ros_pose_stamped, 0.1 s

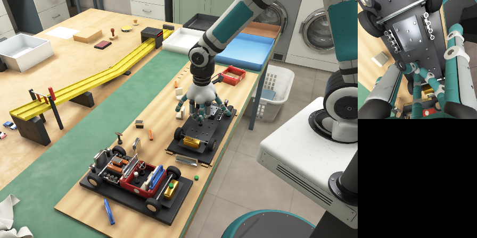R 442 150 85, -2 -2 -100, -62 78 0, 6, tips 0 -11 146, 97 -31 142, 6 9 146, -7 9 145, -91 -29 145. Base. Camera -86 715 730, 57 -50 -65, -66 -75 0
pose: {position: {x: 0.4420, y: 0.1499, z: 0.0853}, orientation: {x: 0.328, y: -0.945, z: 0.005, w: 0.012}}
gripper: {position: 0.0061}
thumb: {thumb_x: 0.0000, thumb_y: -0.0112, thumb_z: 0.1455}
index: {index_x: 0.0972, index_y: -0.0315, index_z: 0.1418}
middle: {middle_x: 0.0062, middle_y: 0.0088, middle_z: 0.1458}
ring: {ring_x: -0.0066, ring_y: 0.0089, ring_z: 0.1455}
little: {little_x: -0.0908, little_y: -0.0293, little_z: 0.1449}
base: {forward: 0.0000, left: 0.0000, turn_left: 0.000}

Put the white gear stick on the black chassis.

pose: {position: {x: 0.4421, y: 0.1501, z: 0.0844}, orientation: {x: 0.328, y: -0.944, z: 0.005, w: 0.013}}
gripper: {position: 0.0000}
thumb: {thumb_x: 0.0000, thumb_y: -0.0098, thumb_z: 0.1445}
index: {index_x: 0.0982, index_y: -0.0315, index_z: 0.1418}
middle: {middle_x: 0.0053, middle_y: 0.0078, middle_z: 0.1449}
ring: {ring_x: -0.0056, ring_y: 0.0079, ring_z: 0.1445}
little: {little_x: -0.0905, little_y: -0.0291, little_z: 0.1451}
